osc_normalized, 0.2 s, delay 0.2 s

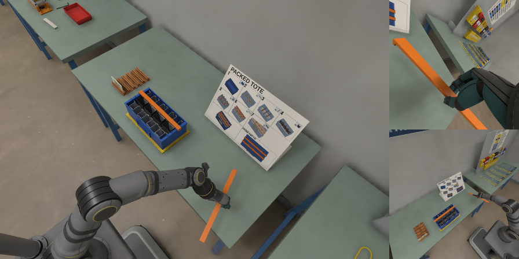R 532 -172 91, 3 -1 -100, 34 -94 1, 14, tips 13 25 104, 17 52 105, 4 53 106. Base. Camera 287 -280 1031, 36 38 -85, 73 -69 0

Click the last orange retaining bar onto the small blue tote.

[0.015, 0.187, 0.102, 0.006, 0.022, 0.128, 0.99, 0.000, 0.000, 0.000, 0.000, 0.000, 0.000, 0.000, 0.000, 0.000, 0.000, 0.000, 0.000]
